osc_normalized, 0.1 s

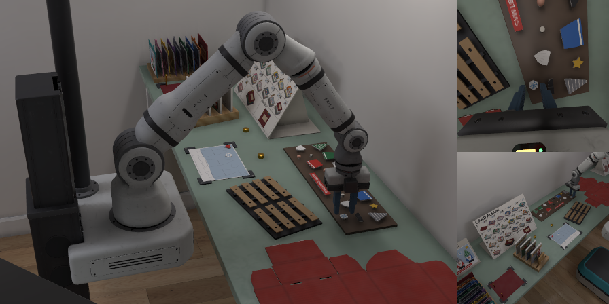R 598 -31 44, 1 0 -100, 98 -17 1, 31. Base. Camera -108 -1360 1035, 24 84 -48, 96 -28 0

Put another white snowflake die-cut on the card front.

[0.001, 0.000, -0.032, 0.000, 0.000, 0.000, 0.44, 0.000, 0.000, 0.000]
